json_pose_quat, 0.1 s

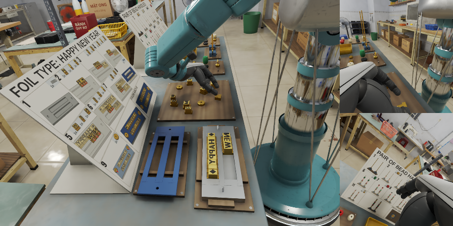R 464 -89 320, 0 0 -100, 100 0 0, 96, tips 15 -12 123, 21 106 124, 4 106 125. L 309 216 41, -67 -8 -74, -11 99 0, 15, tips 15 -25 124, 15 -68 126, 6 -43 74. Base. Camera 170 821 379, 38 -73 -56, -92 -38 -13
{"right": {"position": [0.464, -0.089, 0.320], "rotation": [0.000, 0.707, 0.707, 0.000], "gripper": 0.096, "thumb": [0.015, -0.012, 0.123], "index": [0.021, 0.106, 0.124], "middle": [0.004, 0.106, 0.125]}, "left": {"position": [0.309, 0.216, 0.041], "rotation": [0.358, 0.052, -0.932, 0.022], "gripper": 0.015, "thumb": [0.015, -0.025, 0.124], "index": [0.015, -0.068, 0.126], "middle": [0.006, -0.043, 0.074]}, "base": [0.000, 0.000, 0.000]}

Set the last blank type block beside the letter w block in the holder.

{"left": {"position": [0.309, 0.216, 0.032], "rotation": [0.358, 0.054, -0.932, 0.021]}}
